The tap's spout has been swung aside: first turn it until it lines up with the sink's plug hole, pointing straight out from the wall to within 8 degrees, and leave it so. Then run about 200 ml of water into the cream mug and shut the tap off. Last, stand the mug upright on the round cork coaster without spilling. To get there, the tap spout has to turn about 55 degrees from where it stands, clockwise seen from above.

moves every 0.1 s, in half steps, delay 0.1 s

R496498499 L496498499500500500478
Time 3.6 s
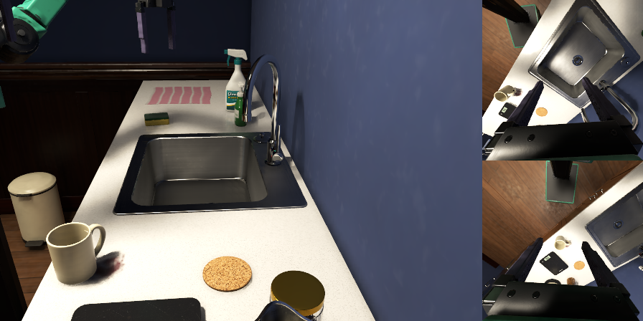C526 R386531430500600500563500577080e334504388 L448548512500600500563500577080e382503544

L505506493501498496500
L521518485501494492500
L539534476500488488500
L553550464499482482500
R498500500 L559556464498478475500
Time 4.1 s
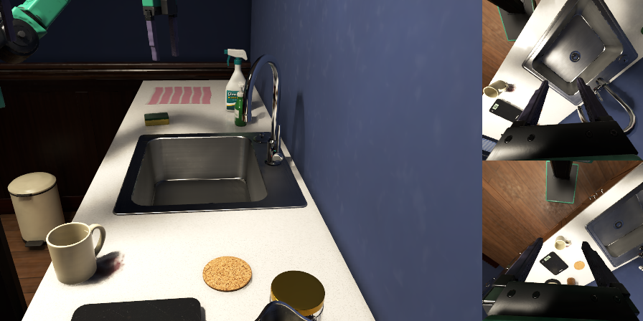C526 R386531430500600500563500577080e334504388 L456555507508600501556495582058e386503543

L561552466499476471500
L558544469497476471500e515494484
L553538473495476471500
L551532476493476470500
L550530478493476472500
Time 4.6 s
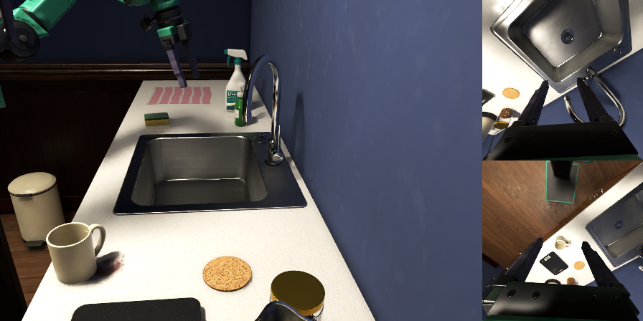C526 R386531430500600500563500577080e334504388 L472567500532595503534486593058e391503539

L552528479491476472500
L557526477489476472500
L560526480489478472500
L562526480489478472500
L569526479487478471500e538512468
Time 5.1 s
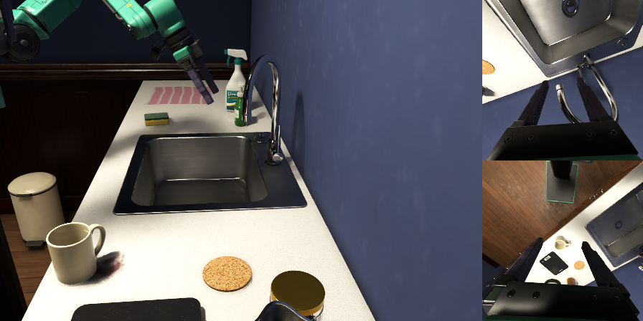C526 R386531430500600500563500577080e334504388 L486575495550586505512488599058e396503535

L577530479487478471496
L578532481488482476500
L576532485487484480490
L562528492491488482500
L541524499494494487500
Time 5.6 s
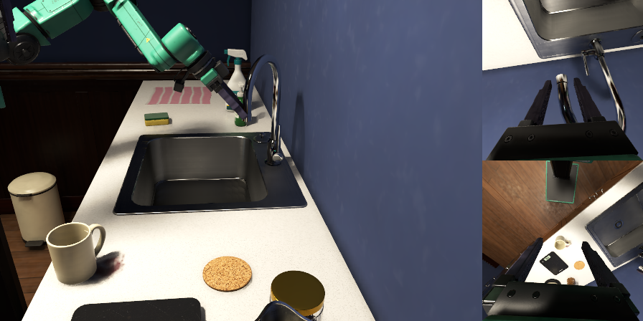C526 R386531430500600500563500577080e334504388 L507584490565575507492498600045e408510526

L520512499495498491500
hold
hold
L496496499500500500477
hold
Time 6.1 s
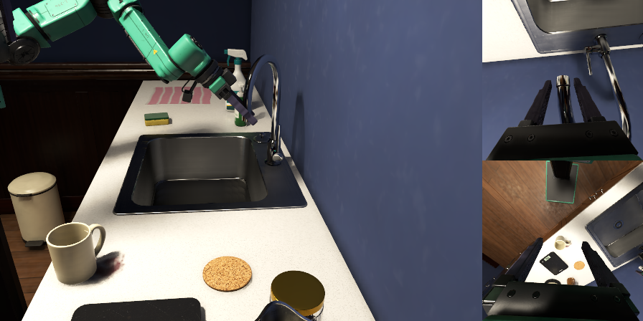C526 R386531431500600500563500577080e334504388 L511587490569572506490500600045e411514523

hold
hold
hold
hold
L476494512500498498500
L457492525500494498500e480494535
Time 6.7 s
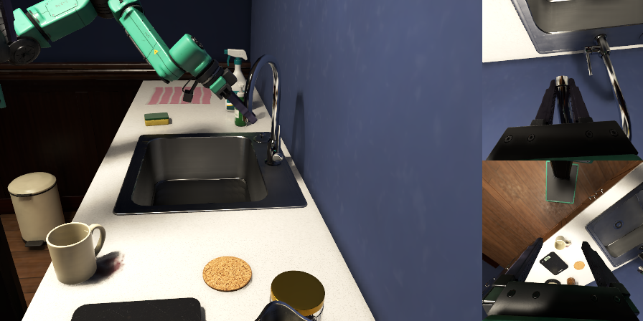C526 R386531431500600500563500577080e334504388 L511587490568573507490500600023e411514523

L442492543500490500500e470492546
L436494556500490502500e463492550
L434496564500490502500e457488547
L440496567500488502500e455480535
L449498572500488502500e457474525
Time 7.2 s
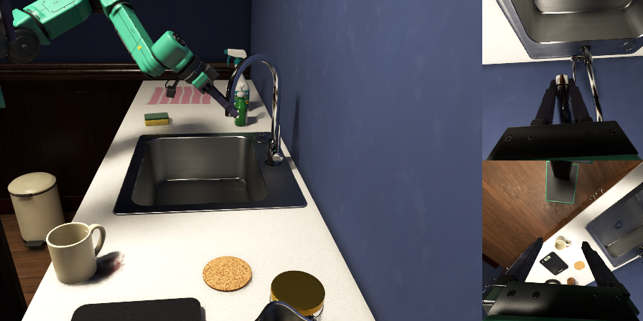C526 R386531430500600500563500577080e334504388 L497586501568573511484501599023e402512536

L458498578502488502500e458472519
L465498583502488502500e461476514
L472498582500488502500e466480510
L482498568500490500500e477486506
L490498549500492500527e487492502
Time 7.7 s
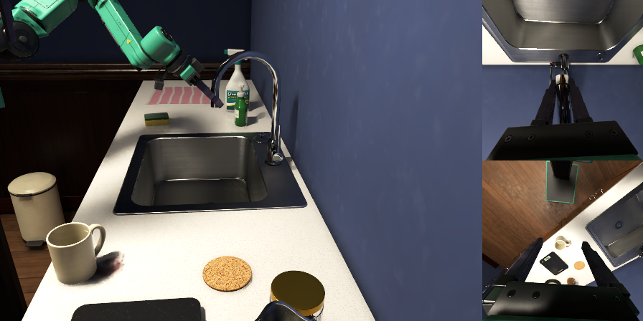C526 R386531430500600500563500577080e334504388 L487586523566573518473501596023e389504542

L493500527e494498499
Le500500498
hold
hold
hold
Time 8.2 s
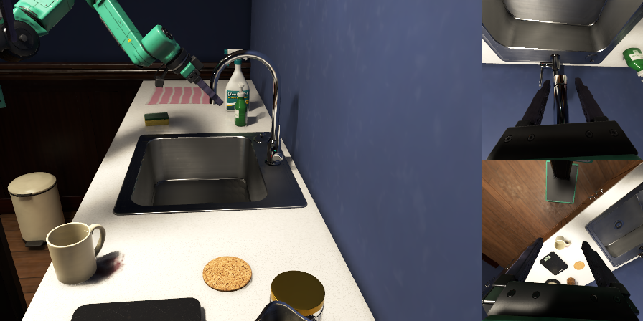C526 R386531431500600500563500577080e334504388 L486586528565573519471501596050e388504542

hold
hold
hold
hold
L494496499
hold
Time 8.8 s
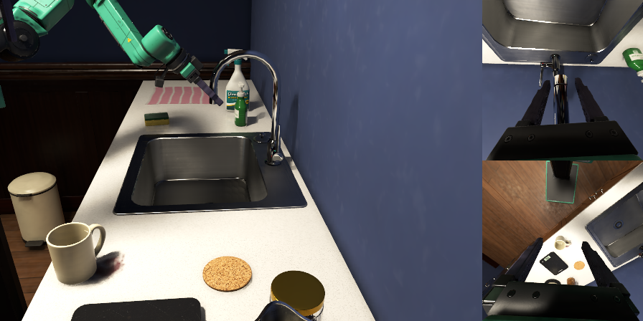C526 R386531431500600500563500577080e334504388 L486586528565573520471501596050e388504542

L494496499
L496496499
hold
hold
L482512489496498499500
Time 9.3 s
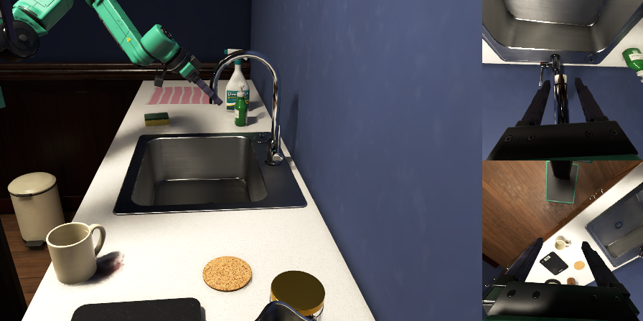C526 R386531430500600500563500577080e334504388 L486586528565573519471501596050e388503542

L466530474490498498500
L458548450482496499500
L460558426474494498500
L465558409470494499500
L469554399467494502500
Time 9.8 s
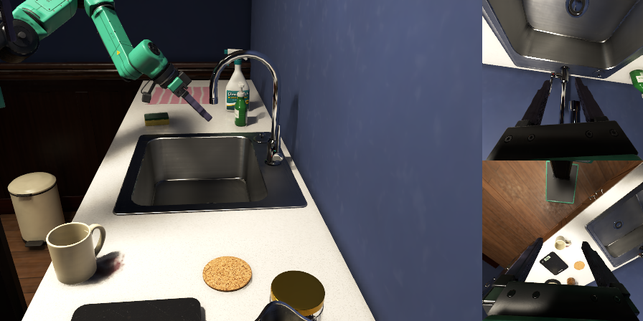C526 R386531431500600500563500577080e334504388 L477597515565575510467516593050e388510547

L469548395464492506500
L470542393464492508500
L466534391465492512500
L463528388469494517500
L461522386472494524500
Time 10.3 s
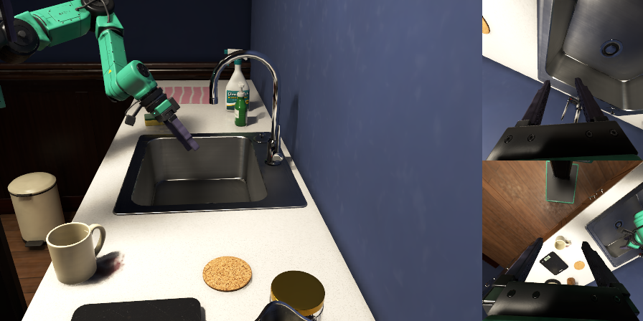C526 R386531430500600500563500577080e334504388 L470609486559580491458540581050e397527548

L461516388475492528500
L456512391478492531500
L452508392484492532500
L446502399488492534500
L441498405492492537500
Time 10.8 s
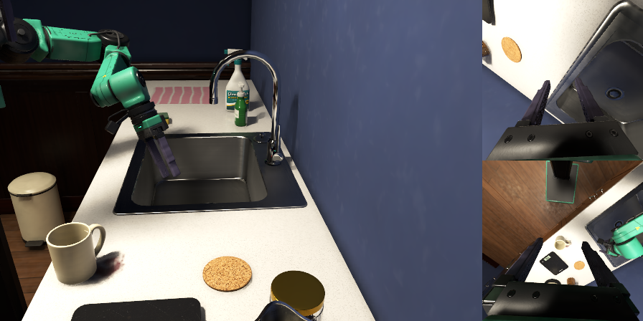C526 R386531431500600500563500577080e334504388 L459614457536590478440541569050e407551540

L437494404496492538500
L434492401500490536500
L432488403502490537500
L431486407502492535500
L433490415503492531500
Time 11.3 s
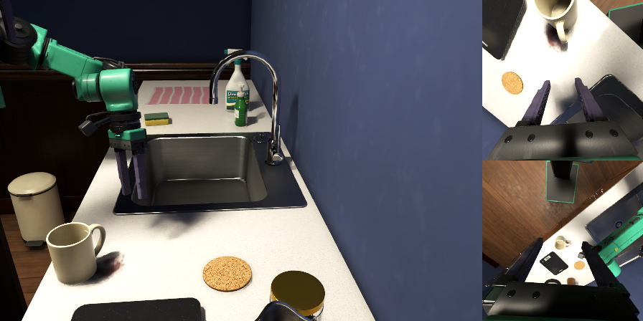C526 R386531430500600500563500577080e334504388 L442612431505597478424518562050e414568516

L440494425505492527500e505504414
L454500447504494521500
L471502471502496514500
L486502487
L494500497
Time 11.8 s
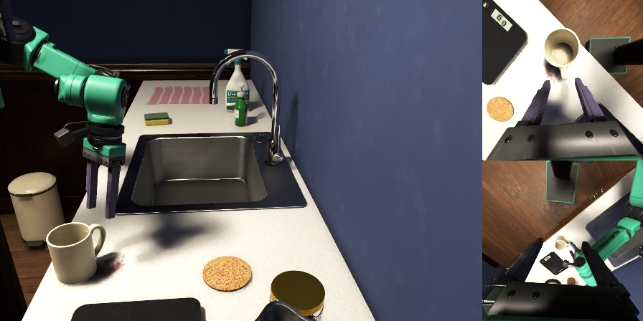C526 R386531430500600500563500577080e334504388 L431612416486597481419500558050e415570496

hold
L498498502500498500500
hold
hold
L498516500500500500496
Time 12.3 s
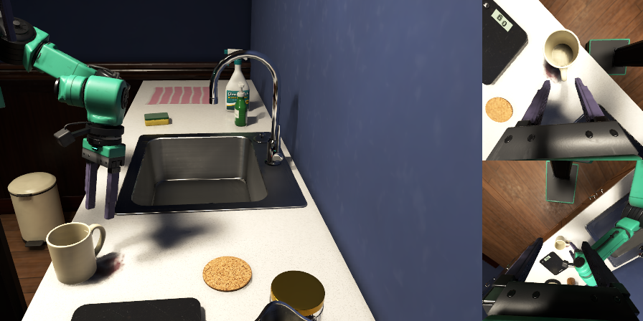C526 R386531430500600500563500577080e334504388 L431612416486597481418499557050e415570496

L498536502498500500492
L494554501
L492564499500500500490
L491562494
L491552492
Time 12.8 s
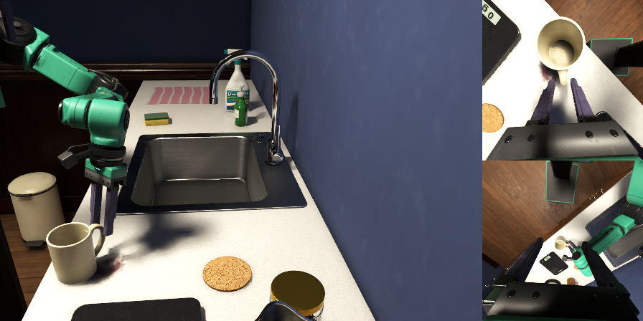C526 R386531431500600500563500577080e334504388 L430624415485597481418499557032e413574497

L491542494
L494530497
L496516499
hold
hold
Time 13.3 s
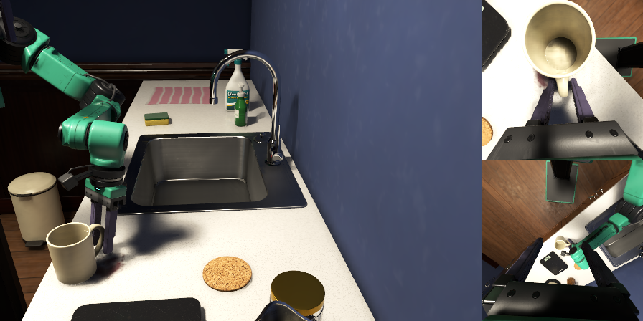C526 R386531430500600500563500577080e334504388 L429633414486597481418499557032e411577496

L498498500500500498468
hold
hold
hold
hold
hold
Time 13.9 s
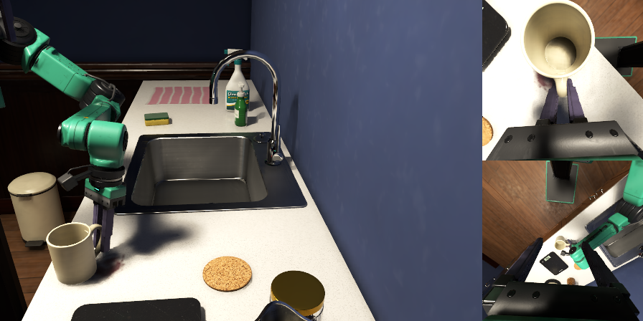C526 R386531430500600500563500577080e334504388 L429633414486597481418500558014e411577496

L504482503498506500500
L511466508498514500500
L521456522500524500500
L530454536500532500500
L537460545498538502500
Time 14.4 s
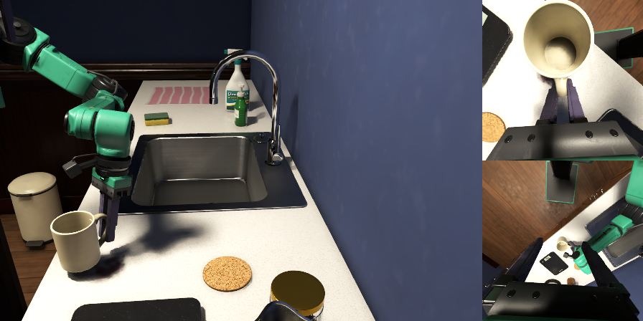C526 R386531430500600500563500577080e334504388 L433627417484597483427500568014e412575496

L542470550500538502500
L540478548500538500500
L539480545500538500500
L535484543500538500500
L532486540500536500500
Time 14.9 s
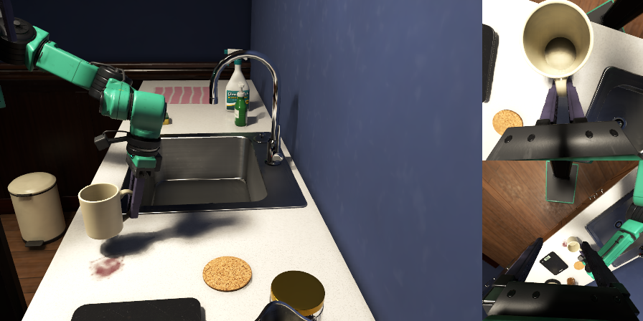C526 R386531430500600500563500577080e334504388 L444621430478597490456500590014e416569499

L530488538500536500500
L528492535500538500500
L527494533500538500500
L525496533500538500500
L523496532500538500500
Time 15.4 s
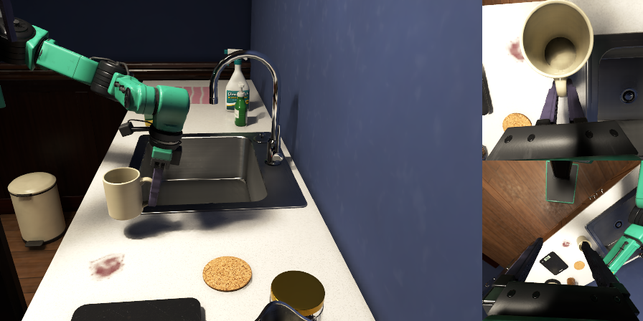C526 R386531430500600500563500577080e334504388 L454619441476597499494500600014e418564498

L521494532500538500500
L519494530500538500500
L517498529500538500500
L515498529500536500500
L513500531500536500500
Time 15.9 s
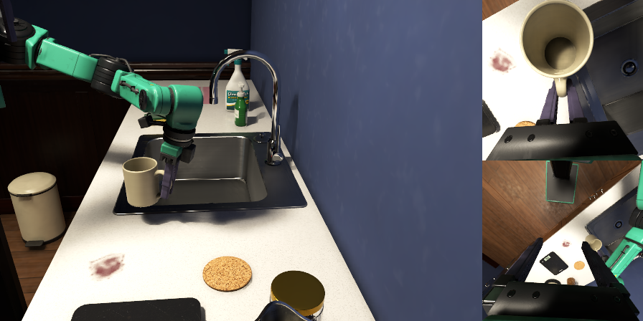C526 R386531430500600500563500577080e334504388 L459620448477597506526500597014e419562497

L513502533500538500500
L511504532500538500500e503490505
L511504532502538500500
L509504530500538500500
L507504532500538500500
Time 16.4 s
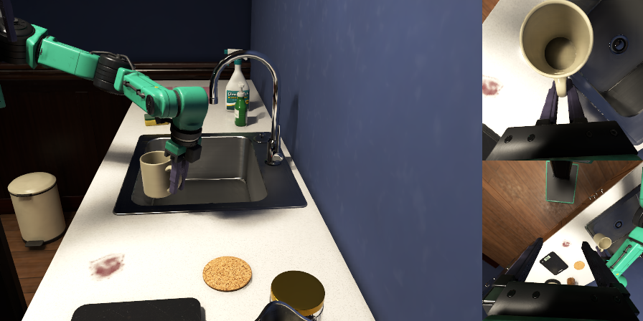C526 R386531431500600500563500577080e334504388 L464621456481597514558500581014e419560499

L506506534502536500500
L506506534502536502500
L506508536502538502500
L503510539502538500500
L501512543502536500500
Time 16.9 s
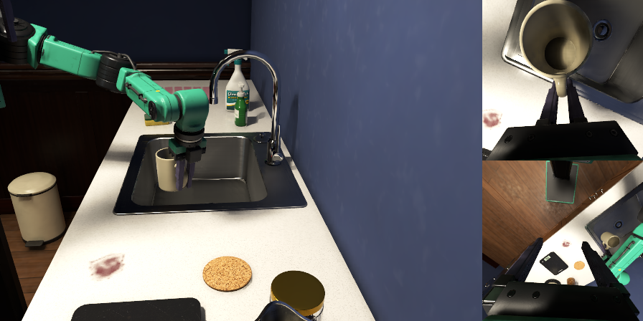C526 R386531430500600500563500577080e334504388 L466625465486597520583500555014e419561503

L503510543500536500500
L503512543500538500500
L503514543502538500500
L502516545502536500500
L502518547502536500500
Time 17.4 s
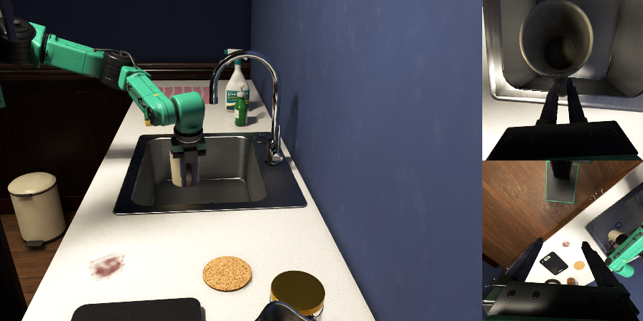C526 R386531431500600500563500577080e334504388 L468629477495597523597500523014e418561514

L502522549502538500500
L503526551502538500500
L505530554500538500500
L504534558500536500500
L504538560502536500500
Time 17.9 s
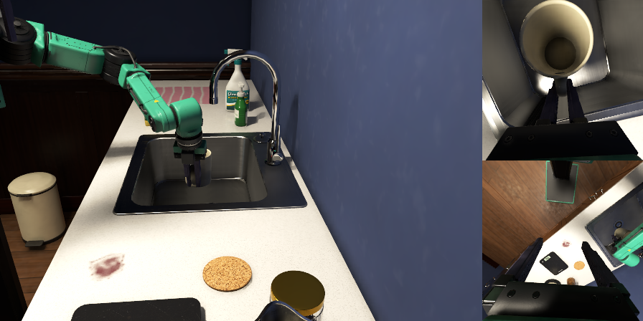C526 R386531431500600500563500577080e334504388 L470638491503597523599500487014e414560524

L506546560502538498500
L506558560502538498500
L506570560502536498500
L506578558502534498500
L504584545500528498500
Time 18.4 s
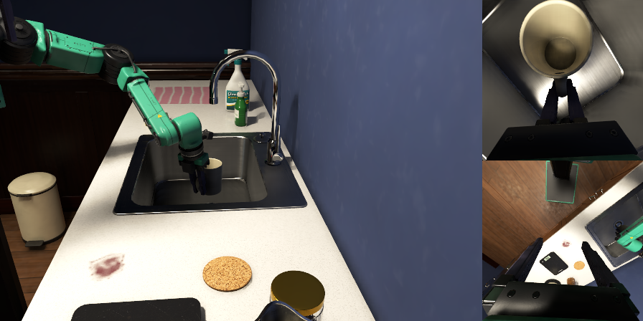C526 R386531431500600500563500577080e334504388 L472655507510597521589501454014e411560530

L500582533500522498500e498532477
L497564520502516498500
L499540508502510498500
L495520503502504498500
hold
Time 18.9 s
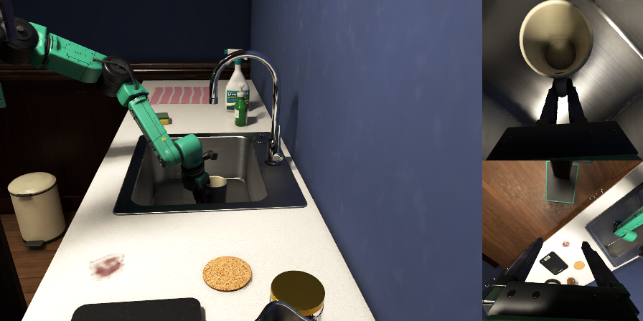C526 R386531430500600500563500577080e334504388 L473673514513597519579501439014e410568526

hold
L498494500500500498500
hold
hold
L498500500
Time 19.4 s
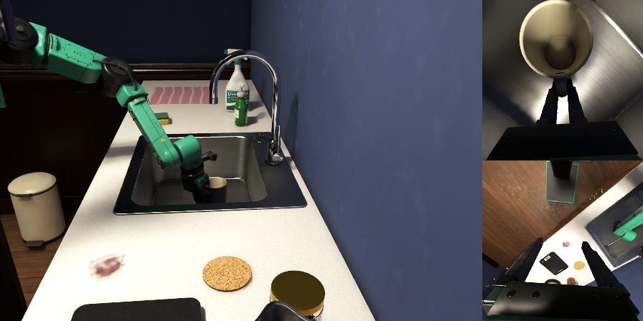C526 R386531431500600500563500577080e334504388 L473673514514597519579500439014e410568525

L498504502
L498504502
L498504502
L498504502
L498506502
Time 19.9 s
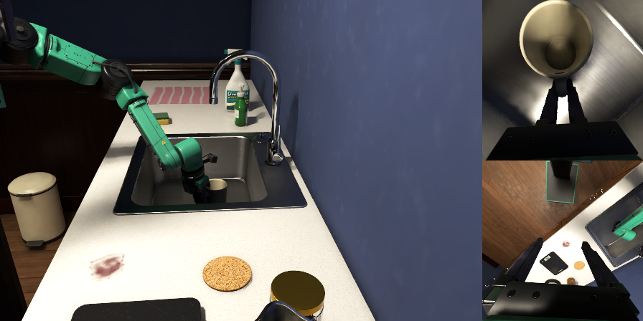C526 R386531431500600500563500577080e334504388 L473675514514597519579500439014e410570524

L498506500
L496494499
hold
hold
hold
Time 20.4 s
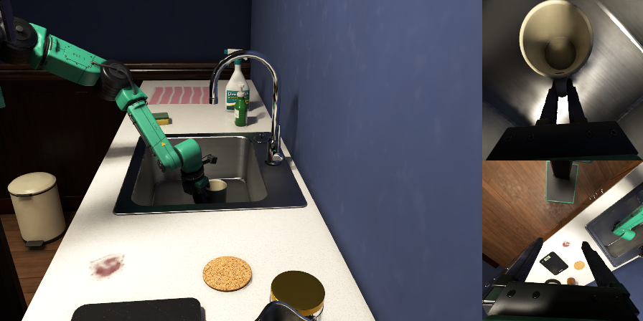C526 R386531431500600500563500577080e334504388 L473676514514597519579500439014e410571523

hold
hold
L496496501500500498538
hold
hold
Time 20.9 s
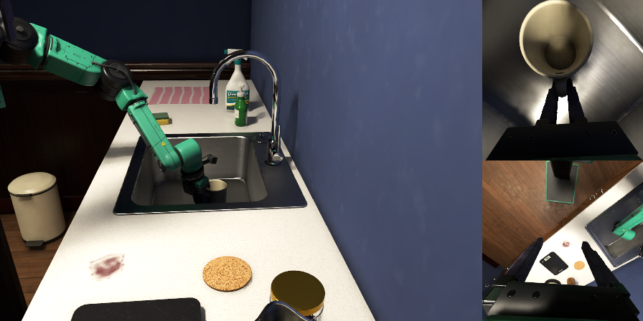C526 R386531430500600500563500577080e334504388 L473676515514597519579500439019e410570524

hold
hold
hold
L498476498502502498500
L503450496505506497500
L511426494508510491500
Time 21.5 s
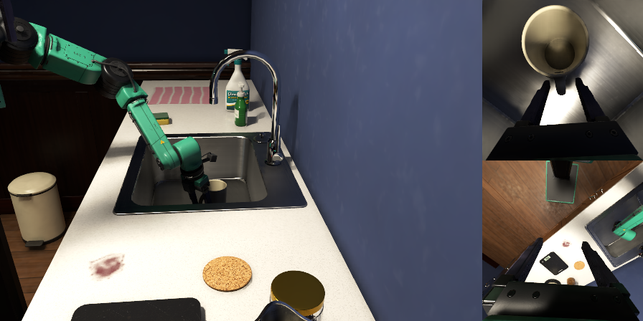C526 R386531430500600500563500577080e334504388 L474672514516597520579500438052e410569525

L522410490512512488500
L538402490517516485500
L550404494519520483500
L555414497520522481500
L555424499520524479500
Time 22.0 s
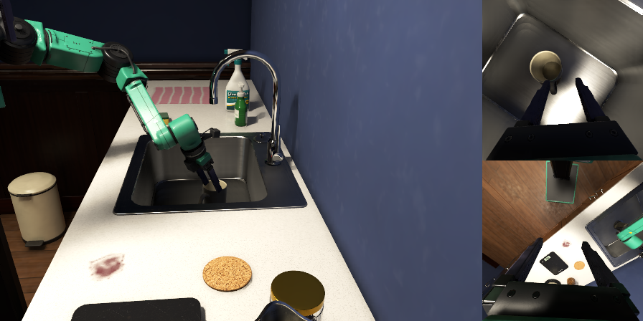C526 R386531430500600500563500577080e334504388 L483649512532590529569499427052e410560532

L555430497520524479500
L555430497518524479500
L555432497516524476500
L555432499516524476500
L557430498516524476500
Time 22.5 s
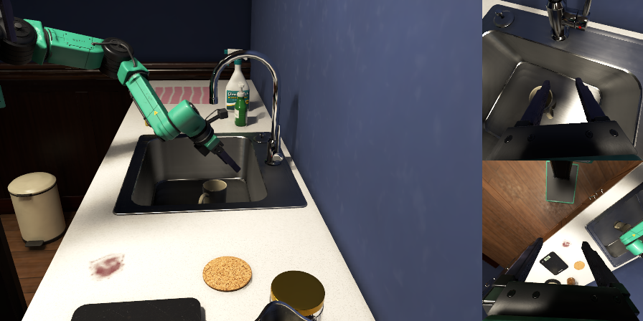C526 R386531431500600500563500577080e334504388 L499631512555576533551501414052e410557533

L559428498517522474503
L563424501515522472500
L567420499513522472496
L565422501510518475500
L559432502508514477491
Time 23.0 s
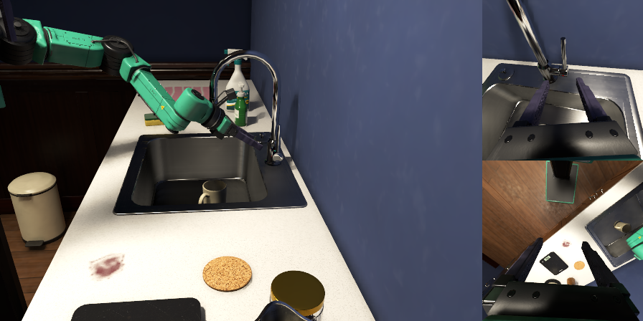C526 R386531430500600500563500577080e334504388 L516611512577557529533504406054e411555533

L544452504505510481500
L528472501504508487500
L512486500
L502494500
hold
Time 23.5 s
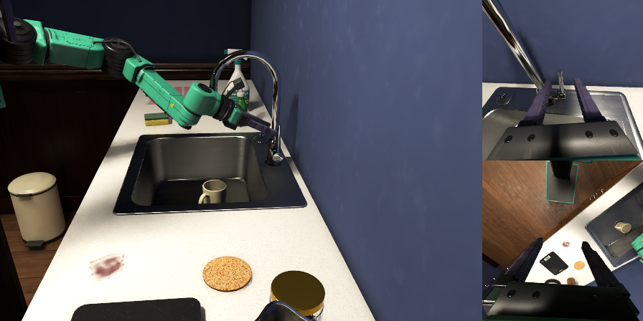C526 R386531430500600500563500577080e334504388 L526602513585546526527505404046e412556531

hold
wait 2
L509504506500500498494
L524512512500500498485
L536518514
L540520515498500500491
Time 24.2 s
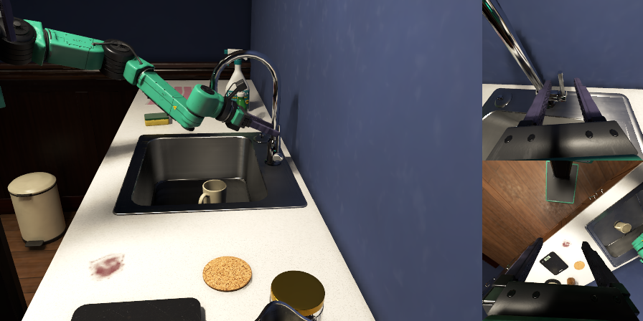C526 R386531431500600500563500577080e334504388 L529604514585545526527505404035e413557529

L532514512
L521506508
L507500505
hold
hold
